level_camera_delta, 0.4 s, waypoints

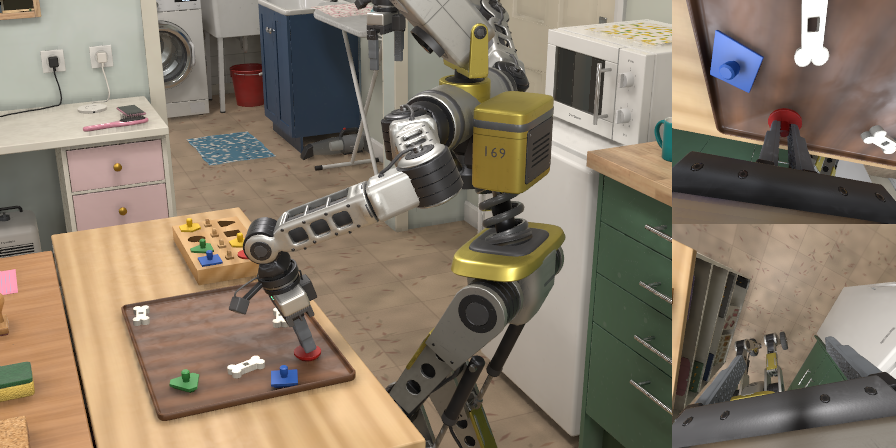R 111 454 2270, 0 100 0, 54 0 84, 110. L -73 766 1422, 29 95 10, -34 0 94, 12. Base. Camera 800, -1 36 93, 100 3 0

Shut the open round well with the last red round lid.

R500500500 L487464524500498500488
